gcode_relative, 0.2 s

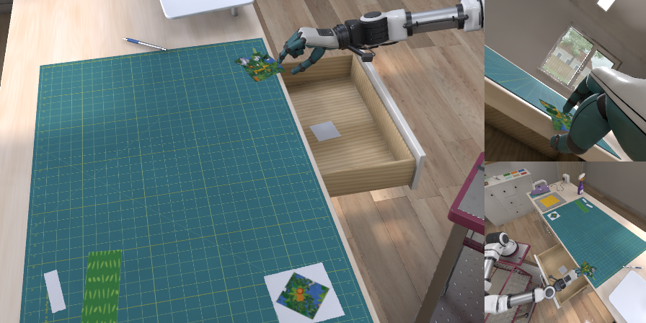R 189 -770 928, 50 -50 -71, 50 -50 71, 24, tips 15 20 124, 15 74 125, 6 43 74, -10 40 66. Camera 1279 -161 1832, -58 -40 -71, -56 83 -2

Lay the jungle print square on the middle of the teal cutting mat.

G91 G1 X0.7 Y-1.9 Z-1.0 A0.0 B0.0 C0.0 S24.2
